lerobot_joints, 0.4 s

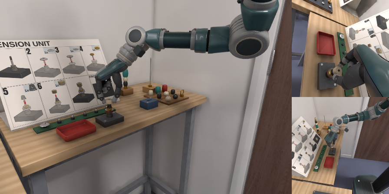R joints 9 38 -20 93 60 -58 -37, 489 -196 932, 0 0 -100, 66 75 0, 9, tips 16 29 124, 15 61 126, 7 45 63, -10 43 56, -22 42 51. Torso joints 915. Base. Camera 26 254 1154, 54 -78 -31, -82 -57 2
{"j1.pos": 9.0, "j2.pos": 37.9, "j3.pos": -20.2, "j4.pos": 93.5, "j5.pos": 59.7, "j6.pos": -57.9, "j7.pos": -37.4, "grip.pos": 9, "thumb_x.pos": 15.8, "thumb_y.pos": 29.2, "thumb_z.pos": 123.8, "index_x.pos": 15.4, "index_y.pos": 61.2, "index_z.pos": 125.6, "middle_x.pos": 6.5, "middle_y.pos": 44.6, "middle_z.pos": 63.2, "ring_x.pos": -10.0, "ring_y.pos": 42.8, "ring_z.pos": 55.9, "little_x.pos": -21.8, "little_y.pos": 41.9, "little_z.pos": 50.7, "t1.pos": 915.0, "forward.pos": 0.0, "left.pos": 0.0, "turn_left.pos": 0.0}

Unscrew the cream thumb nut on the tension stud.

{"j1.pos": 19.5, "j2.pos": 38.4, "j3.pos": -26.8, "j4.pos": 82.2, "j5.pos": 76.3, "j6.pos": -70.1, "j7.pos": -68.3, "grip.pos": 0, "thumb_x.pos": 15.1, "thumb_y.pos": 39.2, "thumb_z.pos": 120.9, "index_x.pos": 17.1, "index_y.pos": 49.0, "index_z.pos": 121.8, "middle_x.pos": 6.5, "middle_y.pos": 44.7, "middle_z.pos": 63.1, "ring_x.pos": -10.2, "ring_y.pos": 43.0, "ring_z.pos": 55.8, "little_x.pos": -21.4, "little_y.pos": 42.0, "little_z.pos": 50.5, "t1.pos": 915.0, "forward.pos": -0.1, "left.pos": 0.0, "turn_left.pos": 0.0}
